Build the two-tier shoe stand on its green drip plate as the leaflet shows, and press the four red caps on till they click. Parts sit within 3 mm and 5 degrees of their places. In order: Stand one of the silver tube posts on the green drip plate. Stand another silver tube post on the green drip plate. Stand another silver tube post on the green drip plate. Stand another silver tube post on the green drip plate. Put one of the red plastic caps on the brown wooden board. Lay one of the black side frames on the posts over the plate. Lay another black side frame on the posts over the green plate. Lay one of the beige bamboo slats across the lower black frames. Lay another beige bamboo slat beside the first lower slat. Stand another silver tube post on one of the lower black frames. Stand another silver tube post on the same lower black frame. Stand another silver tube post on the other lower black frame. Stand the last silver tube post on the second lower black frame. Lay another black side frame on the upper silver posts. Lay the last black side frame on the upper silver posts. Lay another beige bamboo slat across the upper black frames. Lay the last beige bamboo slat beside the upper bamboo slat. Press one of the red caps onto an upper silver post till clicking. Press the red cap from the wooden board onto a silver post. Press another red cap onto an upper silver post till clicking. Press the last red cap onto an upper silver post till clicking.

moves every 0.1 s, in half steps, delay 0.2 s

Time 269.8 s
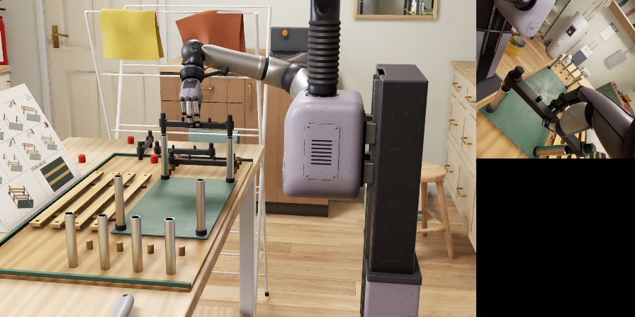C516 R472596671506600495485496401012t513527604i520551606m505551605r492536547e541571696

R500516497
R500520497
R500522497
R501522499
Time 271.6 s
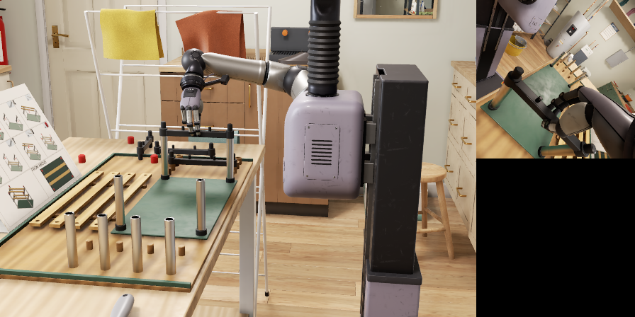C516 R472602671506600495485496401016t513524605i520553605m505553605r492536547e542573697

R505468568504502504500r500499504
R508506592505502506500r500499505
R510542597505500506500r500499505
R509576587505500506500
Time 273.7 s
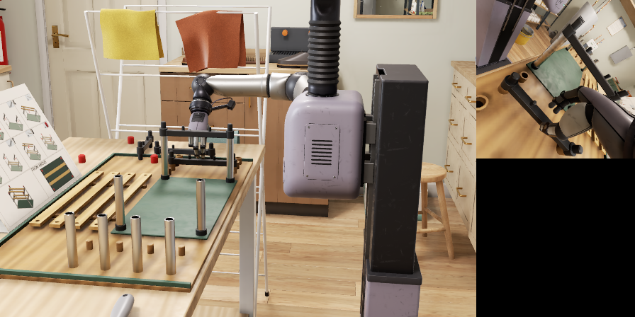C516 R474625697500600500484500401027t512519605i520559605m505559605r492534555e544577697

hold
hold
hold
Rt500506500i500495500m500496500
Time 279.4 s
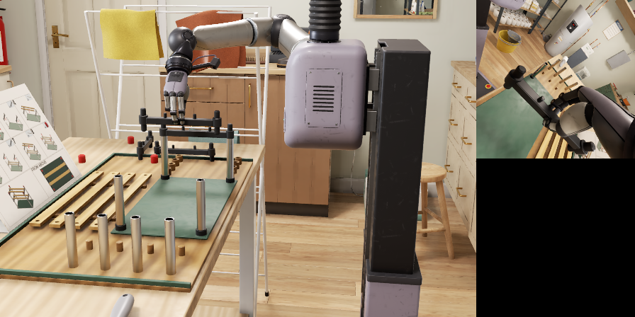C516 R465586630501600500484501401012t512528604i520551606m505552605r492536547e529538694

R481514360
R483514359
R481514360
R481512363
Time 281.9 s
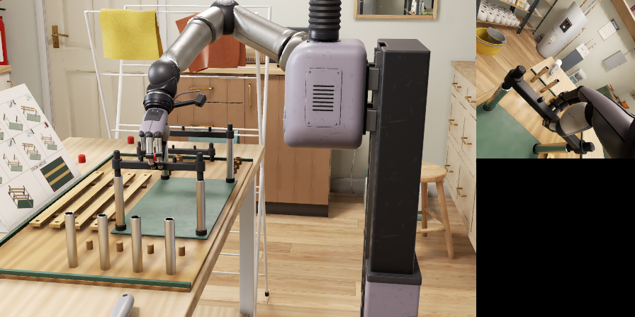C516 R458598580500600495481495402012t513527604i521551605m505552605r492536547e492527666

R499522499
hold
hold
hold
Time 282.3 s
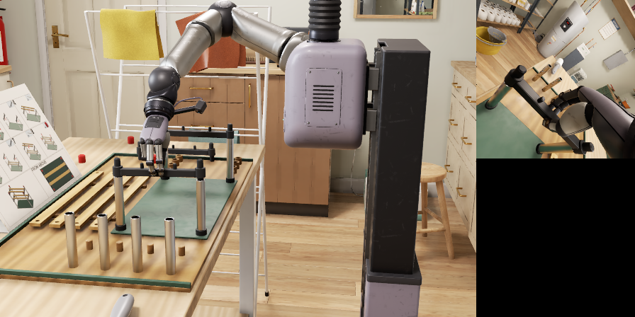C516 R458602580501600495481495402012t513527604i521551605m505552605r492536547e491529665

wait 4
Rt501506499i499497499m500498499
Rt499500500i500499500m500499500
R501498499t500499500i500501500m500502500
R501492499t500498500i500503500m500503500
R500474500500502500500t500497500i500504500m500504500
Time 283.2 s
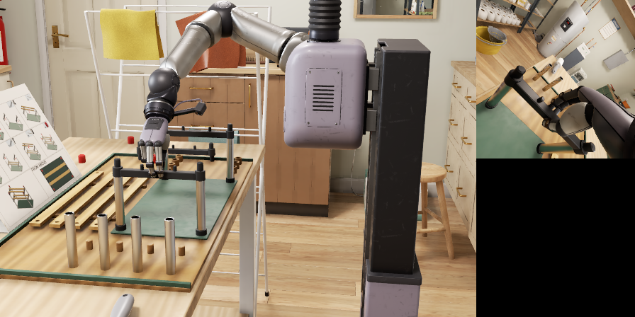C516 R458602580500600495481495402013t512526605i521551605m506552605r492536547e491529665

R498454504500506500500t500492500i500508500m500508500r500499502
R491446517501516499500i500507500m500506500r500499504
R483448532501530499500i499505500m500504500r500499504
R475462544501540499500r500499505
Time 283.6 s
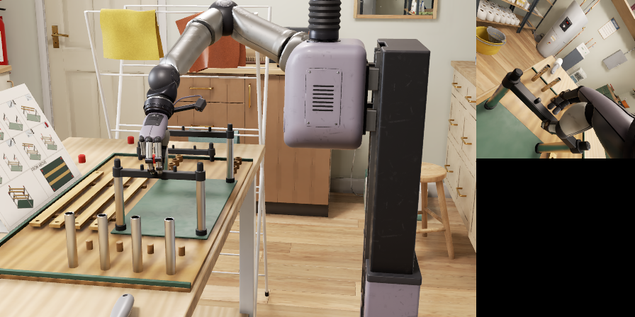C516 R458599580500600495480495402022t512522605i521556605m506557605r492536547e492527666

R472474550500544500500r500499504
R472490550501546499500r500499504e535454500
R469502550503546500500e529452487
R471518548503546500500
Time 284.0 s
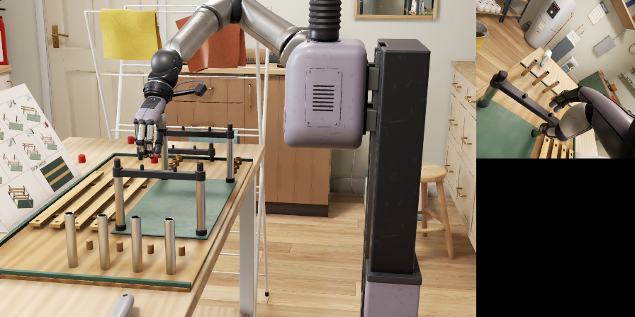C516 R454592588500600495458496409031t512517605i520561605m506561605r492534554e500517668

R472530550503546500500
R472540550501546499500
R471544551501546499500
R471544551501546499500
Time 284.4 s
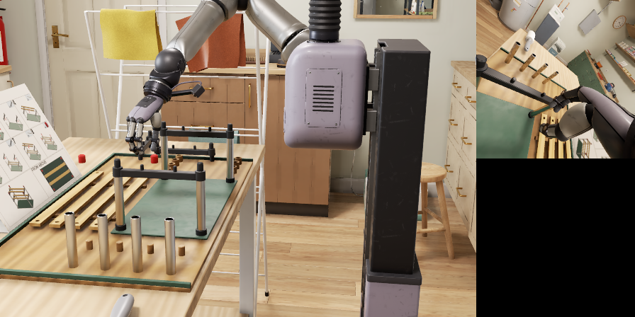C516 R449594596499600496438497422031t512517605i520561605m506561605r492534555e503511664

R469542552503546500500
R469542552503546500500
R468542554503546500500
R469542555503546500500
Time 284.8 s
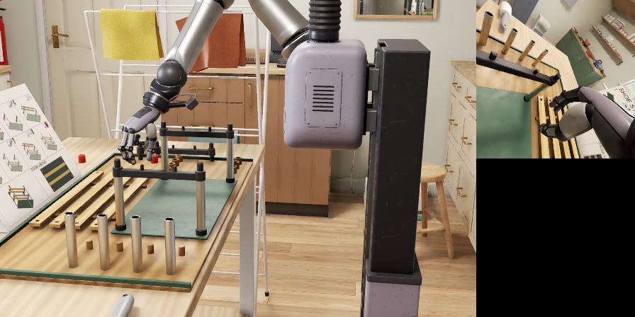C516 R444602604500600497419498441031t512517605i520561605m506561605r492534555e501500643

R469544555503548500500
R472544552503548500500
R471544551503546500500
R469544550503546500500
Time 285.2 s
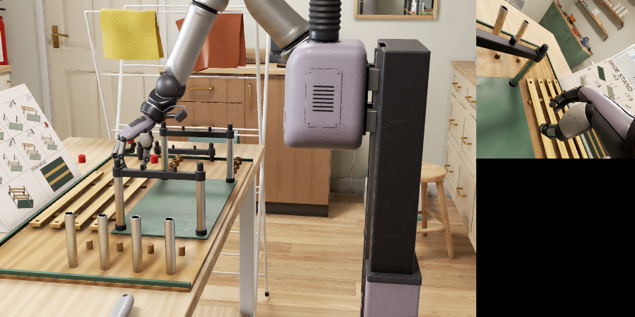C516 R439609614500600498406499465031t512517605i520561605m506561605r492534555e497501627

R471544551503546500500e468544465
R471546551503546500500e467546473
R472546550503544500500e468548483
R480550537501534499500e468548489
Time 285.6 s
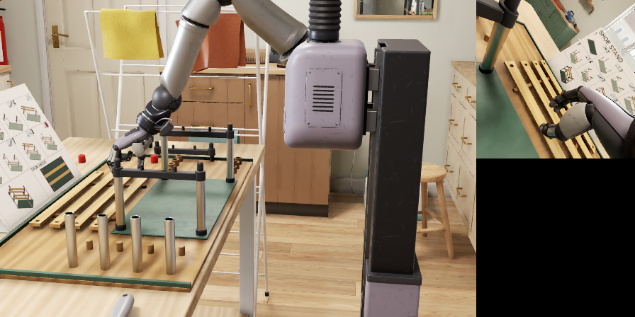C516 R434617623500600499400499492031t512517605i520561605m506561605r492534555e491508619

R488548525501524499500e473544495
R495534513
hold
hold
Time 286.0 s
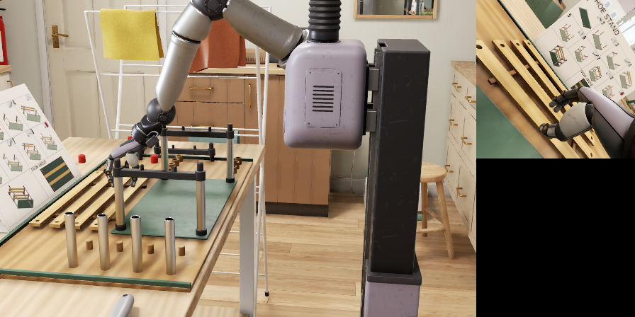C516 R430625630500600500401500513031t512517605i520561605m506561605r492534555e486516617

hold
hold
hold
hold
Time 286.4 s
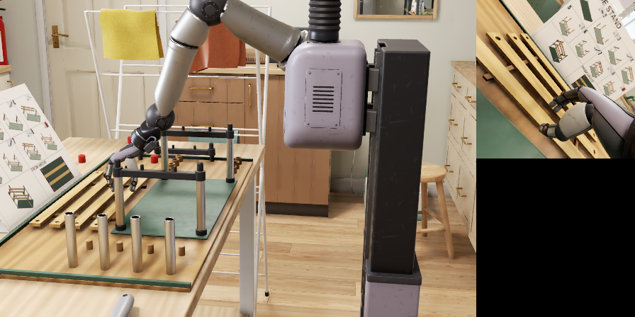C516 R429627631500600500401500516031t512517605i520561605m506561605r492534555e485518617

R501512499
R500524500e487518509
R500534500500502503500e484526512
R501532501e485526513
R503524500
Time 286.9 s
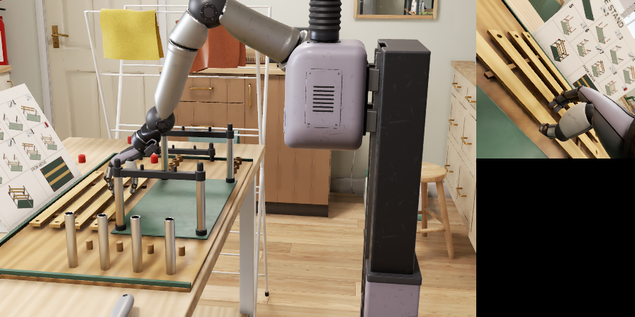C516 R429630631500600500401500515031t512517605i520561605m506561605r492534555e483520618

R503510500500500500500
R501502499
Rm500501501
hold
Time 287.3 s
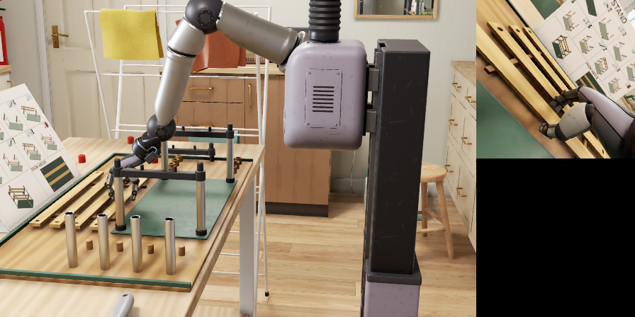C516 R429633631499600500401499516031t512517605i520561605m506561605r492534555e482522619

Rm500502501
hold
Rt500506500i500495500m500495500
hold
Rt500506500i500495500m500495500
Rt500501500i500497500m500499500
R501486499t501505498m500498499
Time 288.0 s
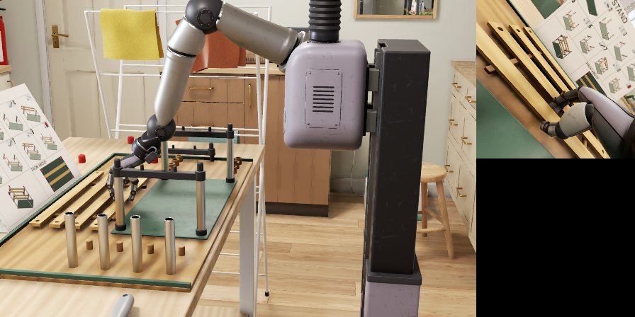C516 R429633631499600500401499516024t512521605i520557606m506557606r492534555e482523619

R501460499t501510497i499496499m500496498r500500498
R501432499t501512497i499495498m499495498
R501410499r500500497
R503402500m500495498
R501398499i500494499r500500498
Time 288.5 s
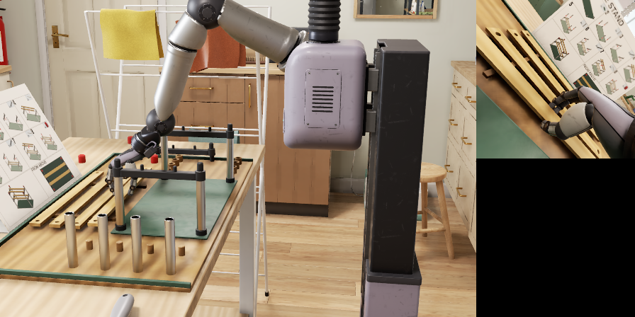C516 R429628631500600500401500516022t513522604i520557605m505557605r492534554e484518619

R501398499r500500498
R501398499
R501398499r500500498
R501400499
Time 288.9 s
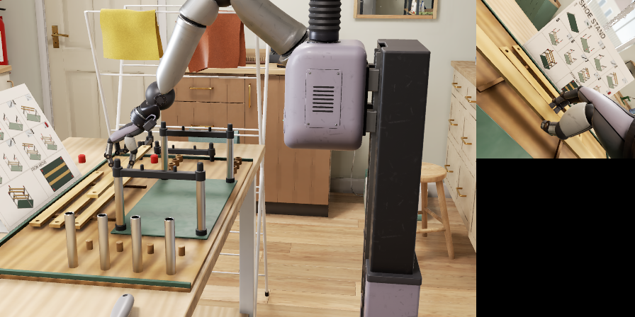C516 R429612631499600500401499516022t512522604i520556605m506557605r492534551e493506621

R501406499r500500498
R501420499
R501442499
R501468499m499495499r500501499
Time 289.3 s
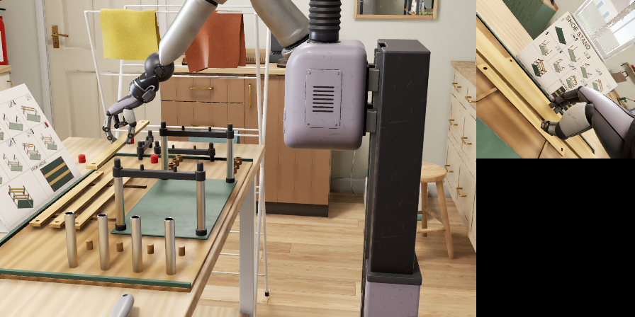C516 R430595631499600500401499516022t512522604i520556605m506557605r492534549e503497623

hold
hold
hold
Rt501511497r500501499 B497503500
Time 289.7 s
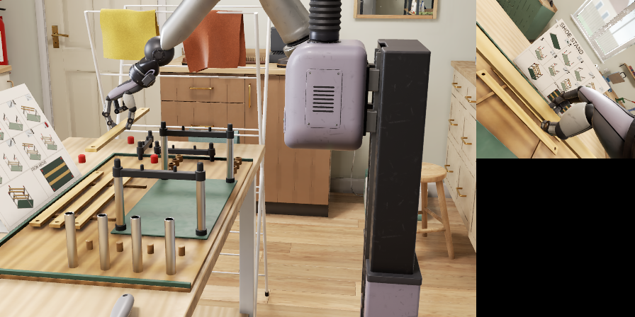C516 R430588631500600500401500516022t512522604i520556605m505557605r492535548e507494624

B489511500
B477522500
B467532500
B460539500
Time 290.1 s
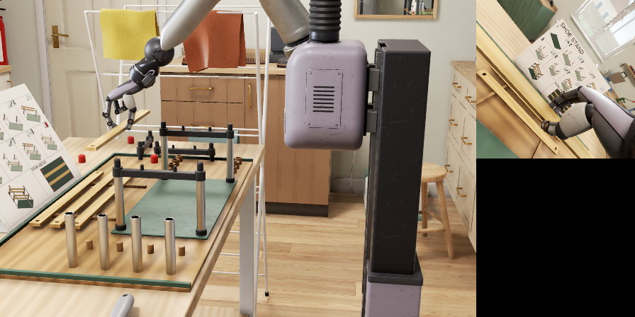C516 R430589630500600499401500516022t512522604i520556605m505557605r492536547e508494622

B459540500
B462537500
B471529500
B482518500
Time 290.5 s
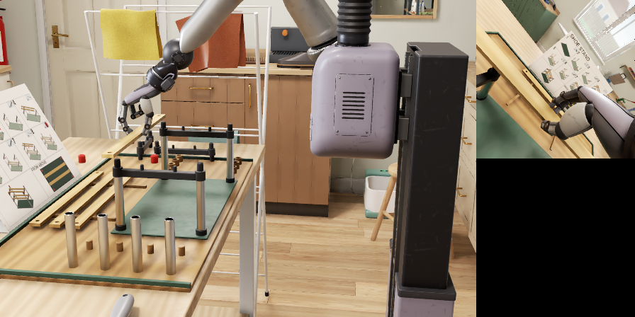C516 R444588612499600500401499516022t512522604i520556605m505557605r492536547e521494605

hold
hold
hold
hold
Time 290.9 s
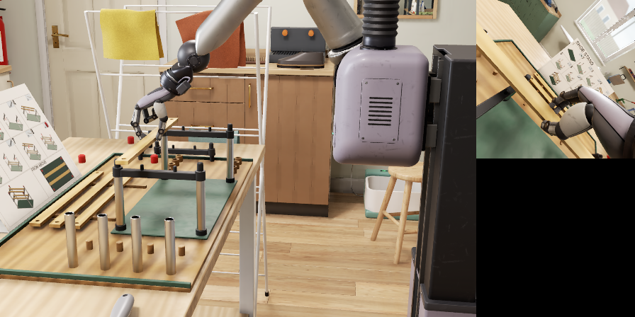C516 R451588602499600500401499516022t512522604i520556605m505557605r492536547e528494596

R503496494
hold
hold
hold
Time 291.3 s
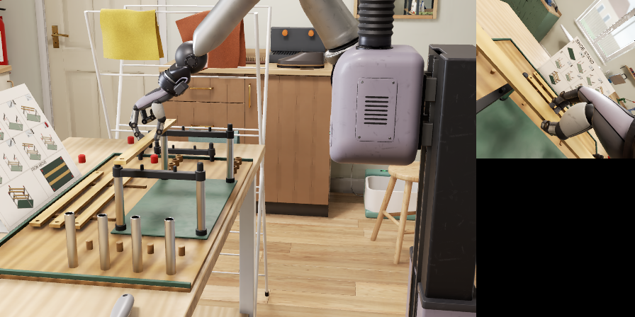C516 R450588604500600500401500516022t512522604i520556605m505557605r492536547e528494596

R522500518
R545500538
R573502563
R590502578
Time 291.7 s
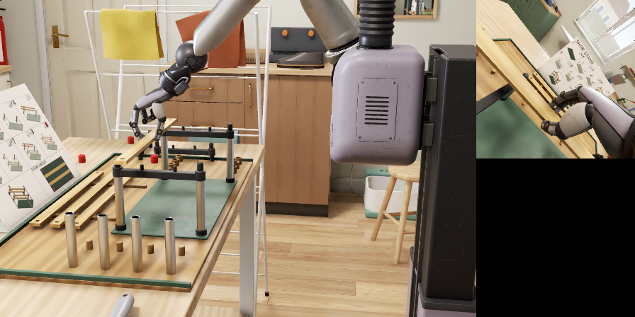C516 R451588604500600500401500516022t512522604i520556605m505557605r492536547e528493596

R597504582
R594508577
R571518557
R546528536
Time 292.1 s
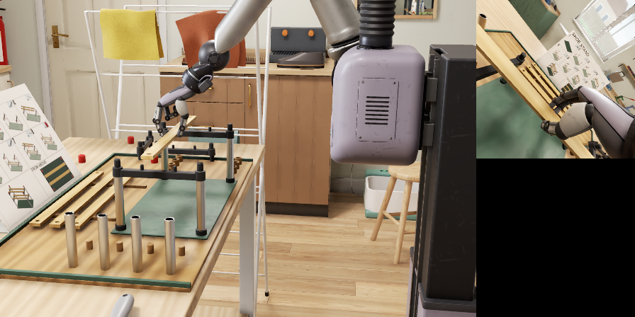C516 R464589616499600500401499516022t512522604i520556605m505557605r492536547e536489606

R520524517
R507514505
hold
hold
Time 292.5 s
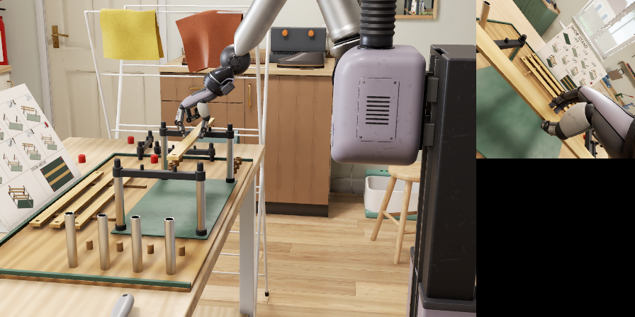C516 R474593624499600500401499516022t512522604i520556605m505557605r492536547e540489614

hold
hold
hold
R502504496503500503500
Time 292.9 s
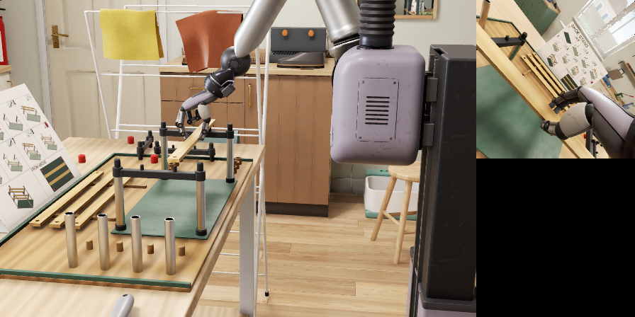C516 R474593624500600500401500516022t512522604i520556605m505557605r492536547e540489614

R502510496503502506500
R502518496
R500520497
R500516497
hold
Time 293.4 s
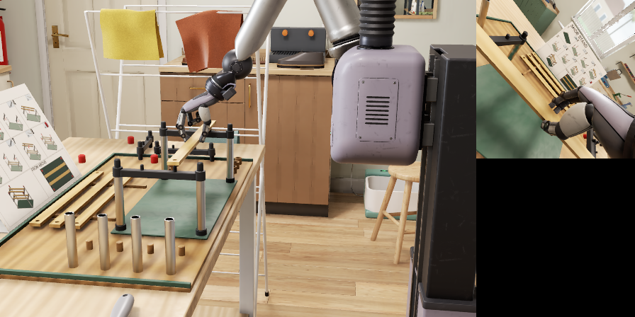C516 R474595624497600501401497517022t512522604i520556605m505557605r492536547e538490612

Rt500510498i498494498m500494498
hold
hold
hold
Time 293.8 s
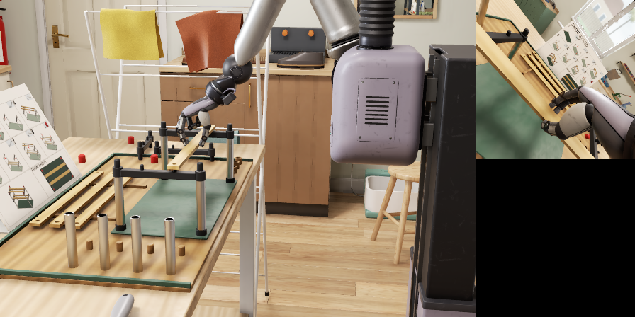C516 R474597624497600501401497517022t512522604i520556605m505557605r492536547e536491612

hold
R501504499
R501510499
R500512497
